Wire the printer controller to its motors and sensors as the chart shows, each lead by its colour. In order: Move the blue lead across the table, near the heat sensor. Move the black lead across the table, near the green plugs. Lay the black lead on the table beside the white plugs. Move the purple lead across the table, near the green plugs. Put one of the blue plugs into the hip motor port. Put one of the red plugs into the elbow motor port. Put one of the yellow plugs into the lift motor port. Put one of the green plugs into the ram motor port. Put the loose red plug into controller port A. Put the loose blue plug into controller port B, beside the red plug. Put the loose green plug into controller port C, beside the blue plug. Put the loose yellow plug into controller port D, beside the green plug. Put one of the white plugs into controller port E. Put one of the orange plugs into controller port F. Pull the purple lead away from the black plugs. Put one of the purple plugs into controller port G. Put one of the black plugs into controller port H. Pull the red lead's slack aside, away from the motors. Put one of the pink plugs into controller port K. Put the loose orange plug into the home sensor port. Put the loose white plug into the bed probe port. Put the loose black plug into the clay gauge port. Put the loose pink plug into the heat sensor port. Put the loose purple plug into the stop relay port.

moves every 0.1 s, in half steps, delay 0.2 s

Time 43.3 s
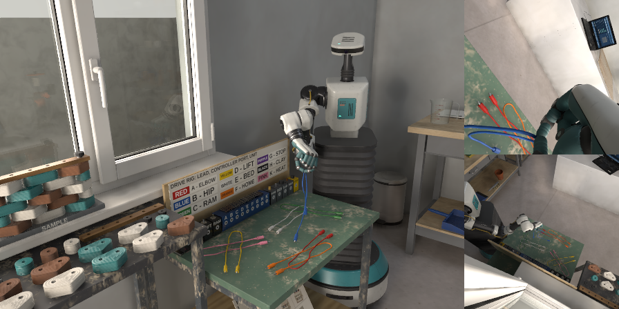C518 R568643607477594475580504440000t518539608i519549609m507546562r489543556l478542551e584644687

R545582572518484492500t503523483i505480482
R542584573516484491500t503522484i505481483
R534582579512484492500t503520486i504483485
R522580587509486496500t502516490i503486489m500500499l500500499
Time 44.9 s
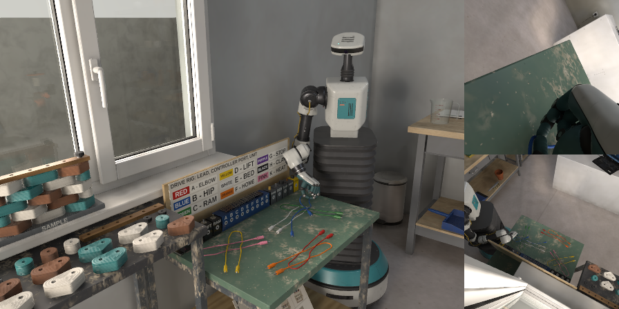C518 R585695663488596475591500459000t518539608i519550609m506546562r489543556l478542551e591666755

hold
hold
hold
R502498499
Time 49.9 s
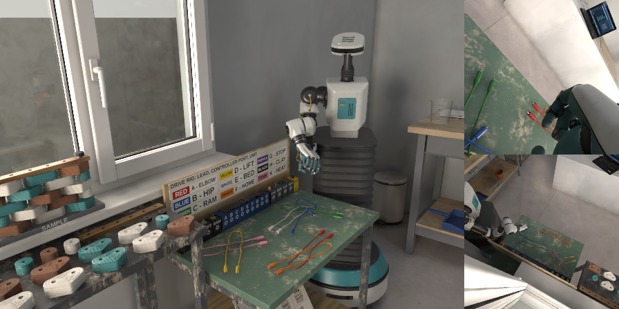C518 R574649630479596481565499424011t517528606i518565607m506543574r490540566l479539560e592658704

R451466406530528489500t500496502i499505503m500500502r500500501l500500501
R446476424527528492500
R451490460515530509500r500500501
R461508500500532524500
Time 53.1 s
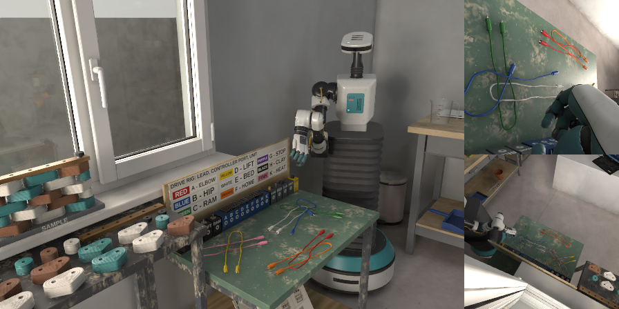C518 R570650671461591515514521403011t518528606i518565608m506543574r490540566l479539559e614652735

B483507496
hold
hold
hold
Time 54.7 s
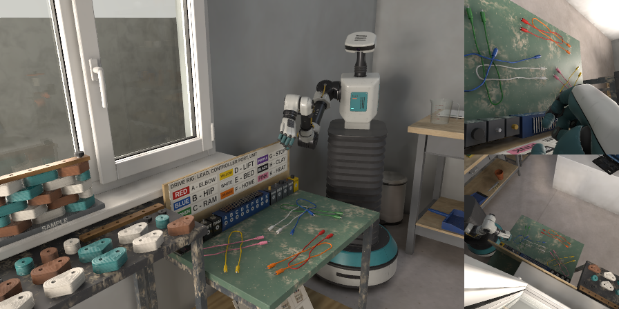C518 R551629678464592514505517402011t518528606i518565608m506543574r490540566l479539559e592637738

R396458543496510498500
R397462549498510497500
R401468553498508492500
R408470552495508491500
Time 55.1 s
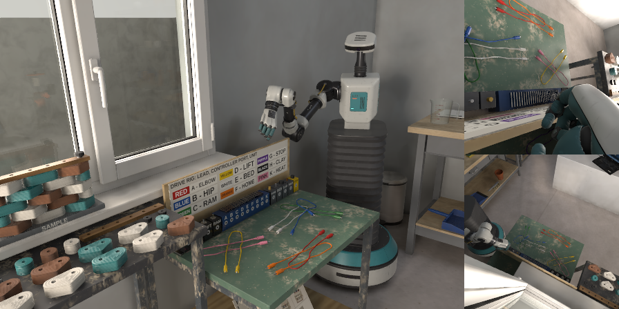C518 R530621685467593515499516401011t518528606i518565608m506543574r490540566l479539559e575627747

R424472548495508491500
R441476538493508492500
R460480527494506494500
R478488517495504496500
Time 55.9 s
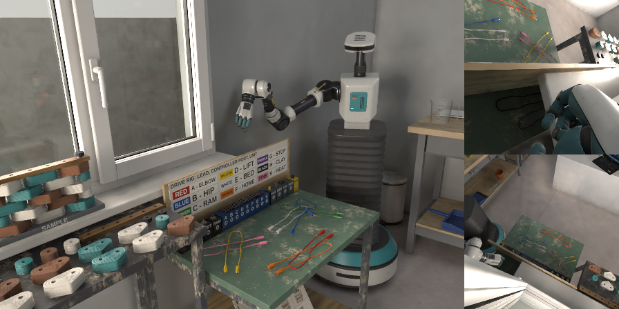C518 R511615696476596513493511401011t518528606i518565608m506543574r490540566l479539559e561616759

hold
R504502500
R505512497501498497500
R508536493502496495500
R509562488502494492500
R512590484503492489500
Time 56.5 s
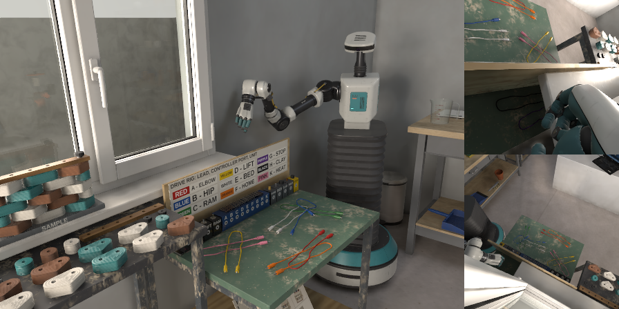C518 R511617696477597513494512401011t518528606i518565608m506543574r490540566l479539559e561618759

R512610481501492486500
R513628483500494484500
R514634488500496484500
R514632492497500486500
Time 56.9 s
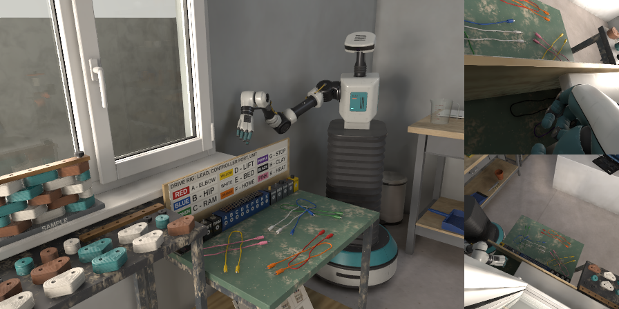C518 R513637692485598513500513401011t518528606i518565608m506543574r490540566l479539559e564625762

R515632494495502487500
R514634497494506490500
R511626499491508492500
R508614498488510495500
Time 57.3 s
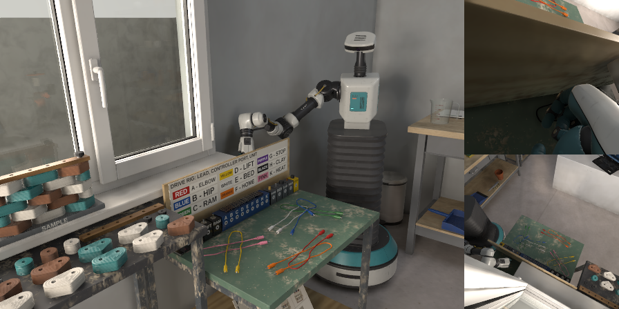C518 R515664690495599512501512401011t518528606i518565608m506543574r490540566l479539559e569633765

R503596498487510498500
R505578497488510500500
R507562496490508499500
R505542497493506499500
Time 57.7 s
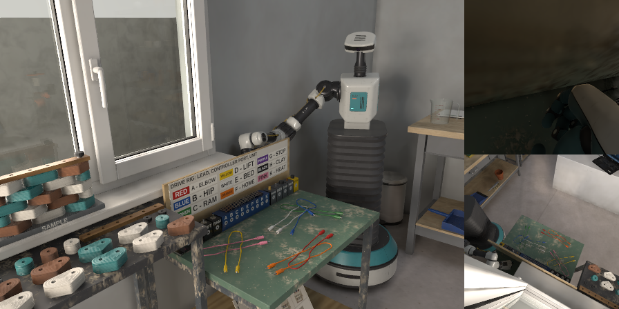C518 R516687689499600505495505400011t518528606i518565608m506543574r490540566l479539559e573639768

R506526499494504501500
R505512502
R503502501
hold
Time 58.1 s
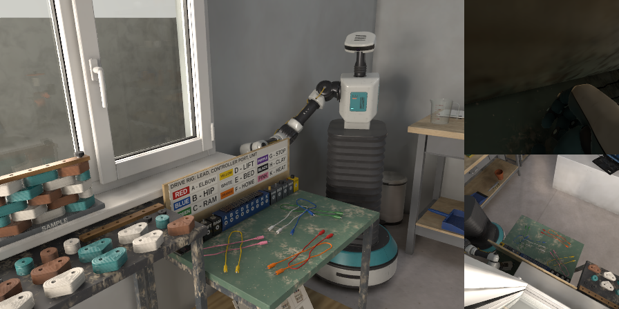C518 R517696688500600500491500400011t518528606i518565608m506543574r490540566l479539559e575641769

R503496501
hold
B501500500
B506497500
B516493500
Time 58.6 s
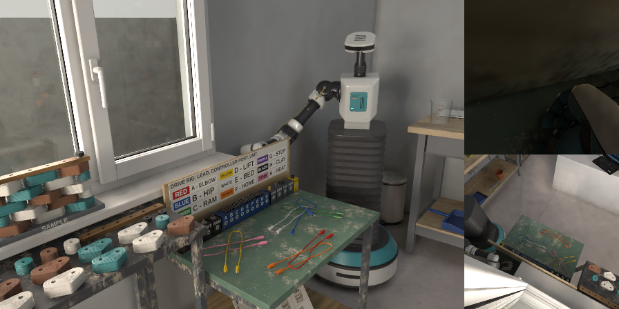C518 R517696688500600500491500400011t518528606i518565608m506543574r490540566l479539559e575641768

B526488500
B535484500
B541481501
B542481501
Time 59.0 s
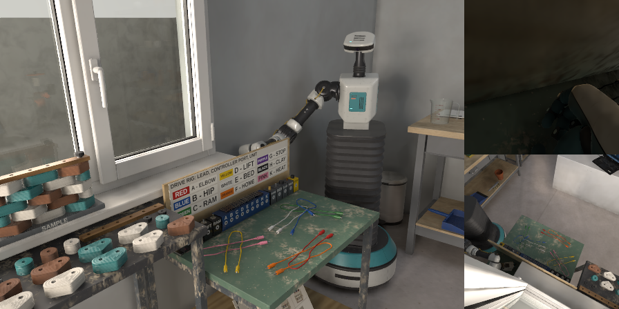C518 R512696683499600500491500400011t518528606i518565608m506543574r490540566l479539559e568641760

B538482501
B532485500
B523489500
B512495500
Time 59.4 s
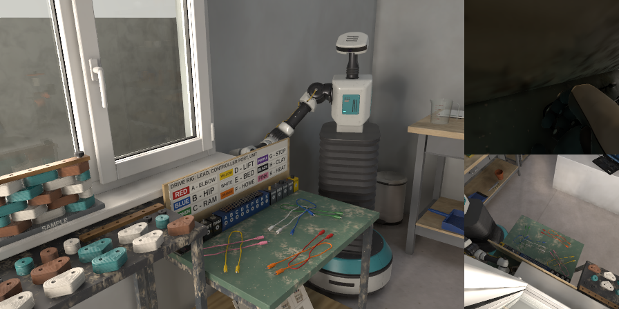C518 R499697668500600500491500400011t518528606i518565608m506543574r490540566l479539559e556641748

hold
hold
hold
hold
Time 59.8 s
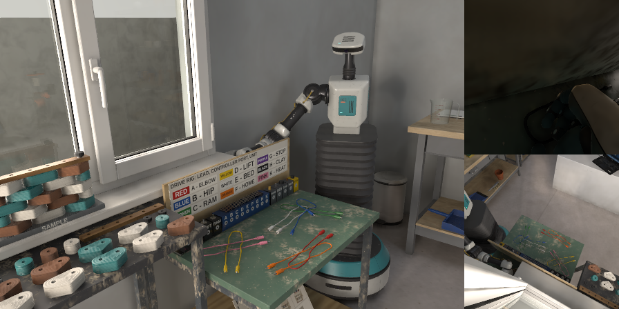C518 R497696665500600500491500400011t518528606i518565608m506543574r490540566l479539559e553642746

hold
hold
hold
hold
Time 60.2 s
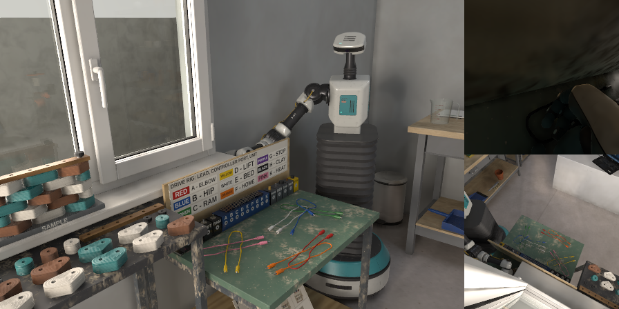C518 R496696665500600500491500400011t518528606i518565608m506543574r490540566l479539559e554641745

hold
hold
R501498502
R499500503
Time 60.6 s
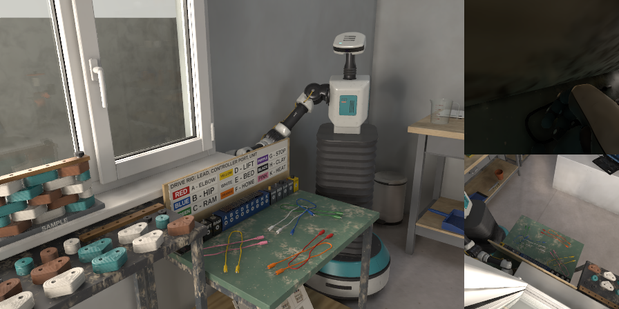C518 R497696665500600500491500400011t518528606i518565608m506543574r490540566l479539559e554641746

R499504503
R499508503
R501510502
R500508500
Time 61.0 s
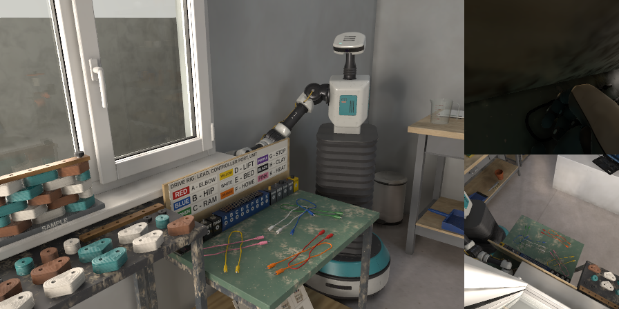C518 R496698666500600500491500400011t518528606i518565608m506543574r490540566l479539559e554641745

hold
R503500501
Ri500501500
hold
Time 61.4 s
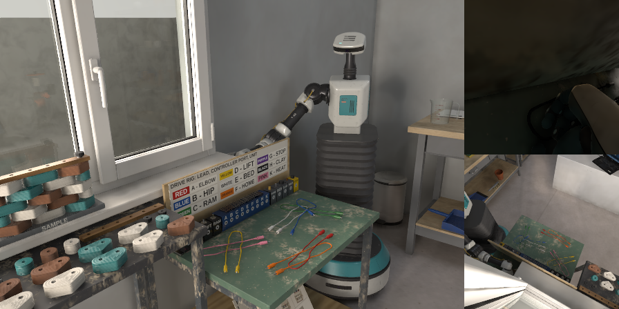C518 R496699666500600500491500400011t518528606i518565607m506543574r490540566l479539559e554641744

hold
R504500503t500505500i500496501
R504502503
Ri500496501
Rt500502500i501496500
Ri501496500
R503502505502500499500t500498500i500496500
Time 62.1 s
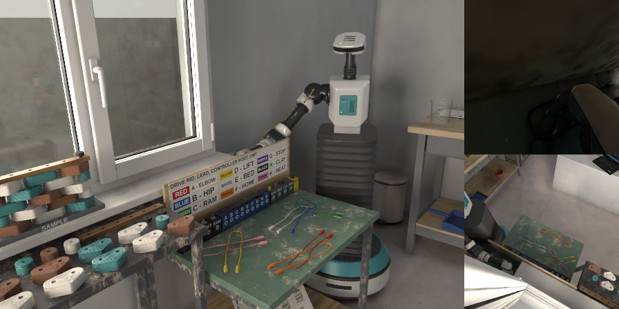C518 R496699665499600499491499400004t518533606i518562607m506543574r490540566l479539559e554641744

Rt500496500i500496501
Ri500496501
Ri500496501
Ri500496501
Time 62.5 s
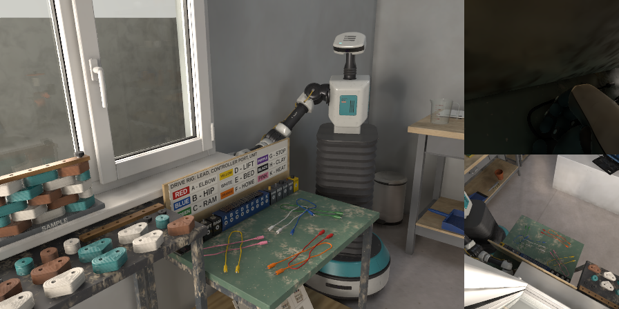C518 R496699665500600500491500400004t518531606i519557607m506543574r490540566l479539559e554641744

Ri501496500
Rt500504499i500497499m500500499
Rt501514494i502489493m500500497r500500497l500500498
Rt503522488i504483487
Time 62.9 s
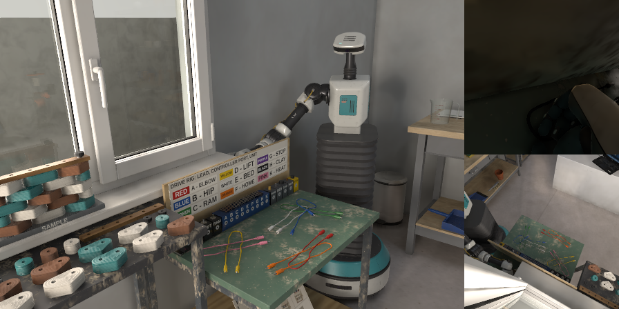C518 R496699665500600500491500400003t518530606i519553607m506543574r490540566l479539559e554641744

Rt503521488i504482487m500500497r500500497l501500497
Rt503521487m500500497r500500497
Rt503521486i504481486m500500497r500500497l501501498
Rt503523485i505480485m500500497r500500497l501500498
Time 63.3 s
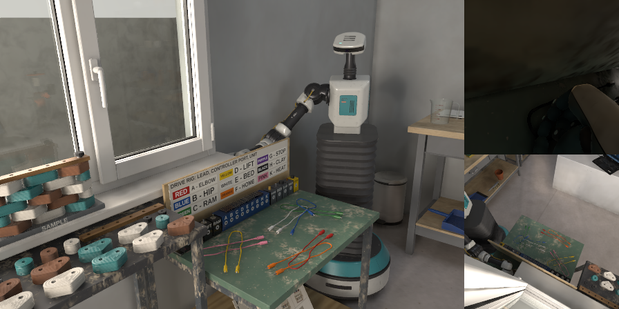C518 R496699666500600500491500400000t518537605i520550606m506543571r490540563l479539557e554641744

R504498503i505480483m500500497r500500497l500500498
R504496503t503524484i505479483m500500497l500500498
R504492503t504525483m500500497r500501497l500500498
R504488503i506479481m500500497l500501498
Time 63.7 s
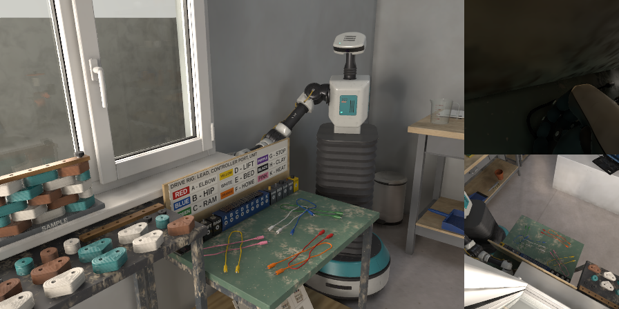C518 R496699666500600500491500400000t517537606i520549607m506543567r490540560l479540554e554641744

R501484502i506478480m500501498
R501484502t504525481r500501499l500501499
Rm500501499l500501499
Rm500501499r500501499
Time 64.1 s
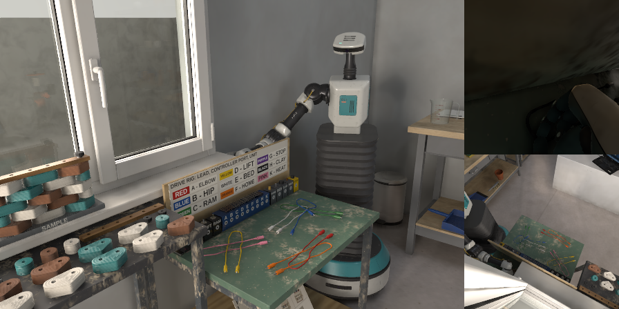C518 R496698666500600500491500400000t517537607i519549608m506544564r490541557l478541552e553641745

Rr499501499
Rr499501499
Rr500501499
B494503500
Rr500501500 B481509500
B466516501
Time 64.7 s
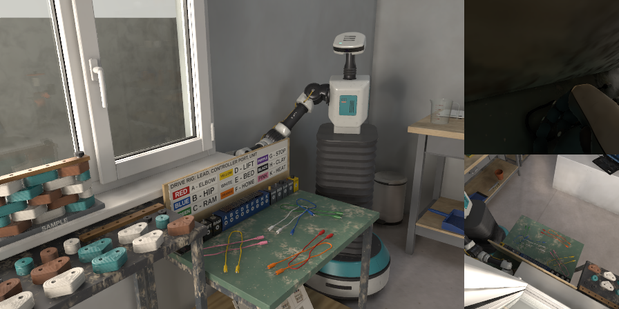C518 R496697666500600500491500400000t517537607i519549608m506545563r490542556l478542551e554641745

R509486509t504526481 B456521501
B451523501
B454522501
B464517501
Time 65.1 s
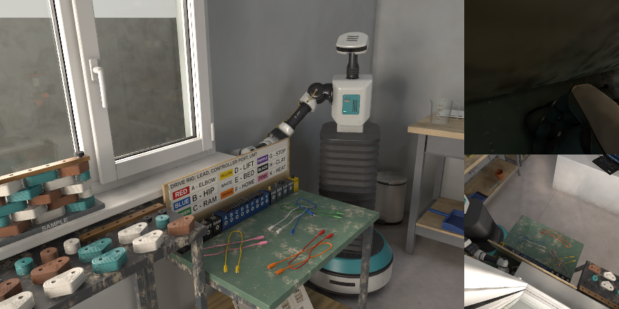C518 R507696677500600500491500400000t517537607i519549608m506545563r490543556l478542551e566641759

B480510501
hold
hold
hold
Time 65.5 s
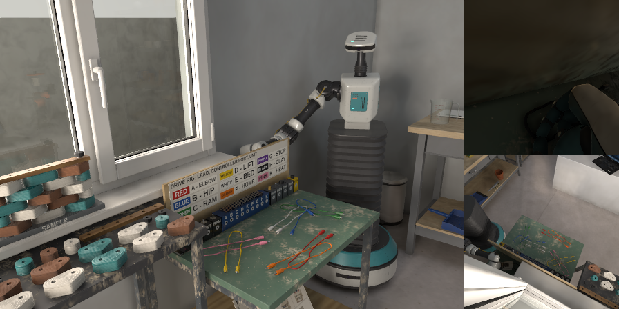C518 R517696687500600500492500400000t517538608i519549608m506545563r490543556l478542551e574640765

hold
hold
hold
hold
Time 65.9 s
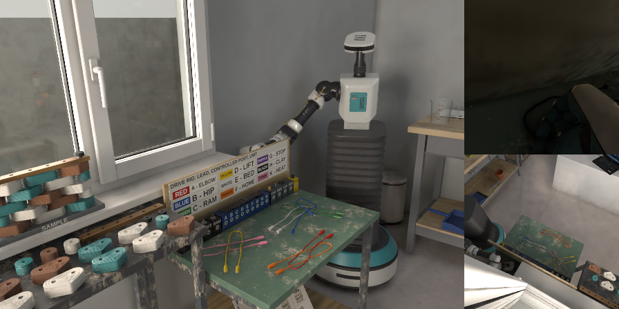C518 R516697686500600500492500400000t517538608i519549608m506545563r490543556l478542551e574641766

hold
hold
hold
hold
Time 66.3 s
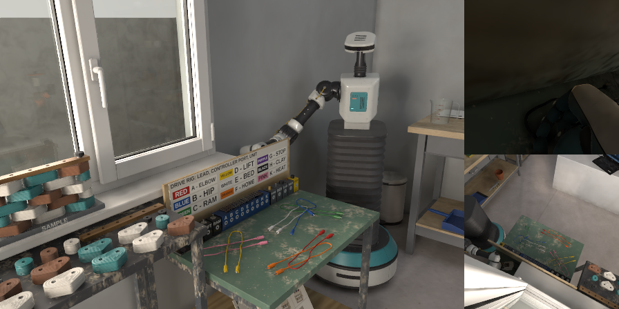C518 R517697686500600500492500400000t517538608i519549608m506545563r490543556l478542551e574641765

R499486503501498502500
R497474502502496503500
R490450503507492508500
R489430504510490510500
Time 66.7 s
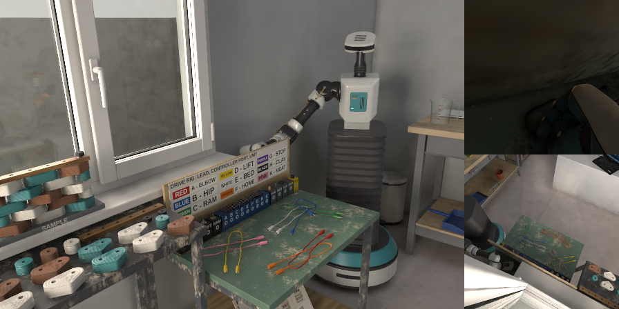C518 R516695686499600501493501400000t517538608i519549608m506545563r490543556l478542551e573640765

R485404506514486513500
R486386508516486516500
R487376514520486519500
R491372517521490521500
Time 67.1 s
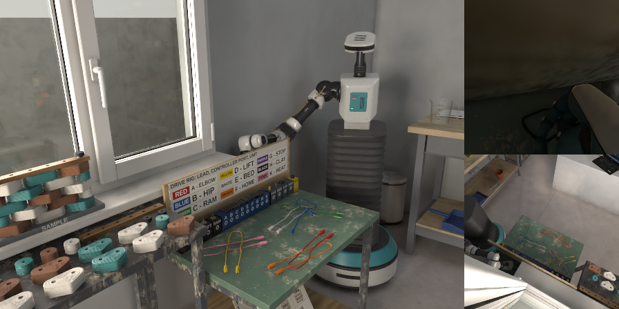C518 R512679687490599509501509400000t517538608i519549608m506545563r490543556l478542551e570636764

R494372522521494521500
R496370523520498523500
R504372523518502524500
R509370520515504524500
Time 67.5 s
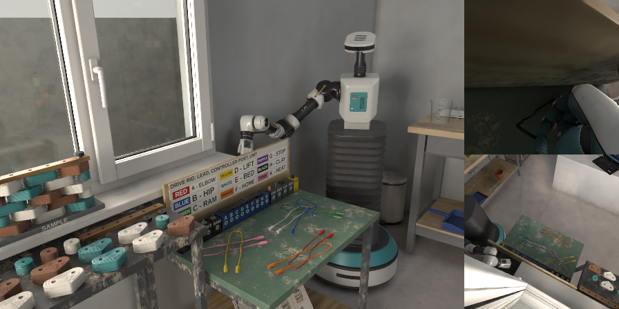C518 R510654692475594521503523403000t517538608i519549608m506545563r490543556l478542551e567631760

R513372516510508522500
R514372513504512523500
R516370512497516524500
R513370511493518524500
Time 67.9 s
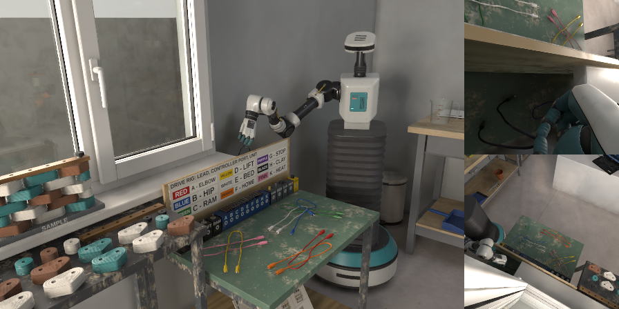C518 R511629695461588529494529404000t517538608i519549608m506545563r490543556l478542551e568626753

R511370512488518523500
R510368510485518522500
R510370510480518522500
R514368504476516523500
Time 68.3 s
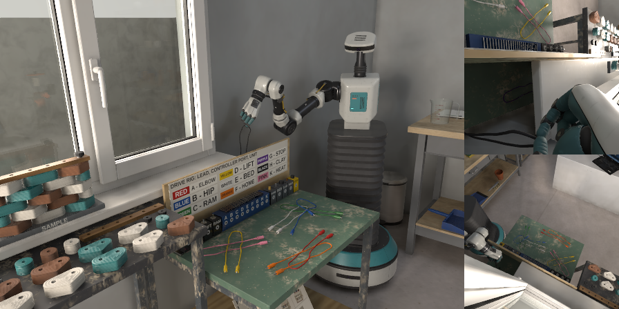C518 R512603697451583528478519404000t517538608i519549608m506545563r490543556l478542551e569619744

R518370499471512523500
R524370494469510522500
R528370493466508521500
R528372493468506520500
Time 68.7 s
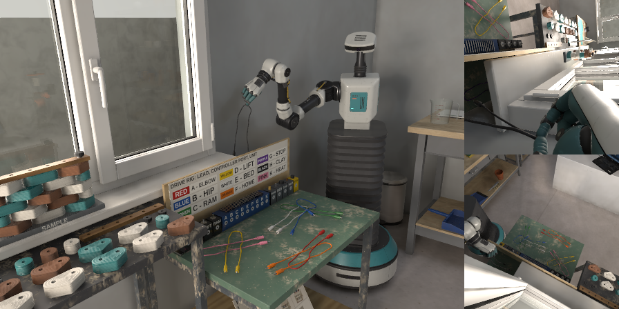C518 R515578697441579517468497405000t517538608i519549608m506545563r490543556l478542551e571609735

R527380494469506519500
R525390495471506518500
R524410498476504514500
R519428501481504511500
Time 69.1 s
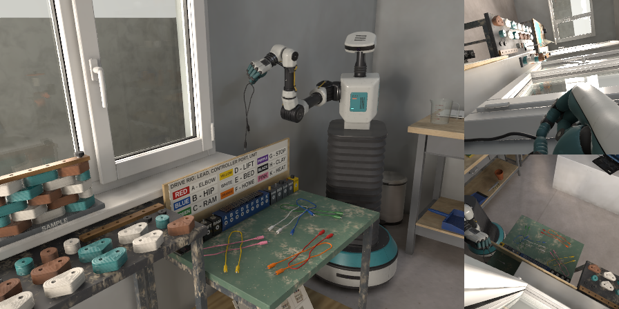C518 R519554695432573503466473410000t517538608i519549608m506545563r490543556l478542551e576598726

R514450501487502510500
R510468501492502507500
hold
hold
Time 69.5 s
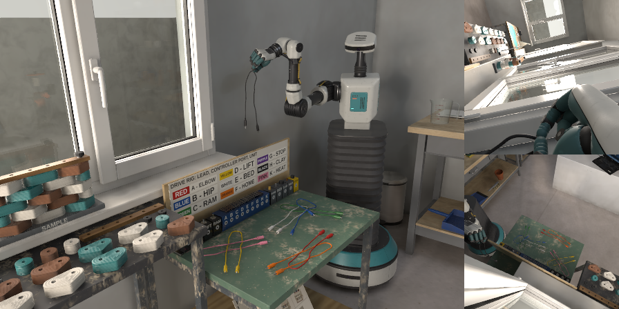C518 R522544694428569497467462414000t517538608i519549608m506545563r490543556l478542551e579593723

hold
hold
hold
hold
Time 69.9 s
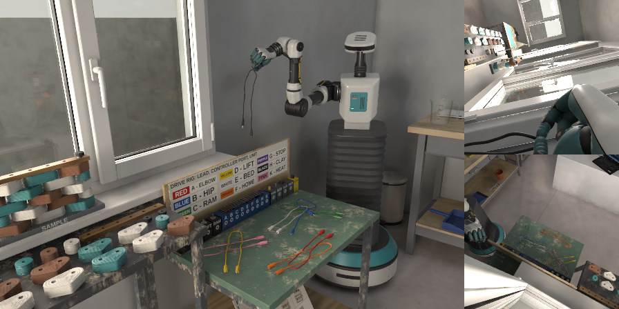C518 R522543694427569497466461414000t517538608i519549608m506545563r490543556l478542551e579593723

R504496503
hold
hold
hold
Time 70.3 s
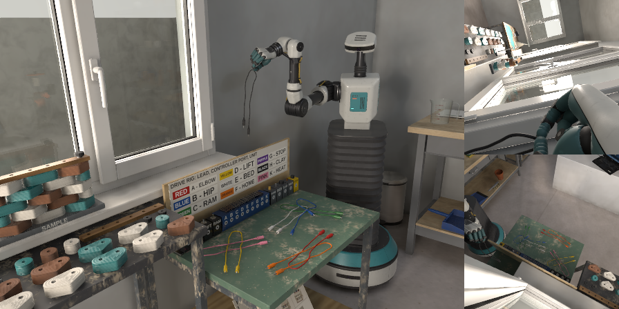C518 R522543694427569497466461414000t517538608i519549608m506545563r490543556l478542551e579593723

hold
hold
hold
hold
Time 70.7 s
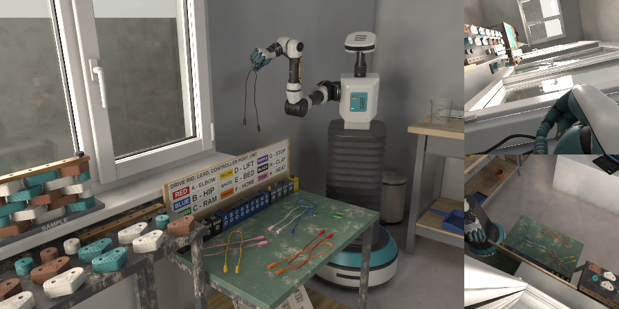C518 R522543694427569497466461414000t517538608i519549608m506545563r490543556l478542551e579593723

R504494503
hold
hold
hold
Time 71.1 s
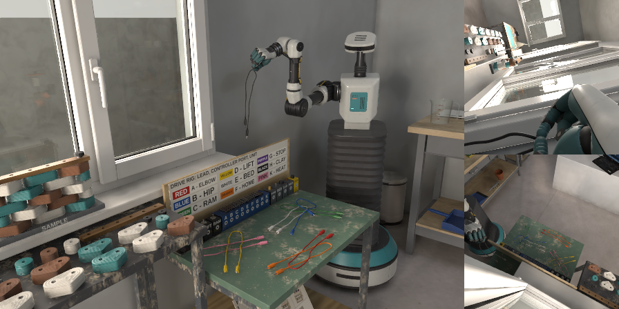C518 R522543694427569497466461414000t517538608i519549608m506545563r490543556l478542551e579592723

hold
hold
hold
hold
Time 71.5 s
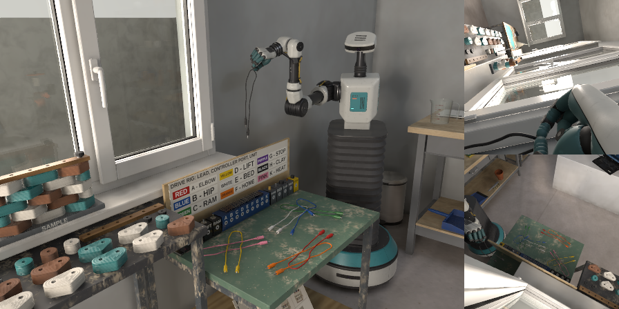C518 R522543694427569497466461414000t517538608i519549608m506545563r490543556l478542551e579592723

hold
hold
hold
hold
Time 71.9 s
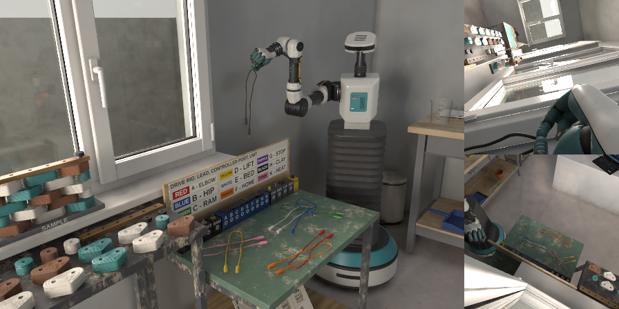C518 R522543694427569497466461414000t517538608i519549608m506545563r490543556l478542551e579593723

hold
R512496498500498500500
R523496492498494501500
R535496476496486500500
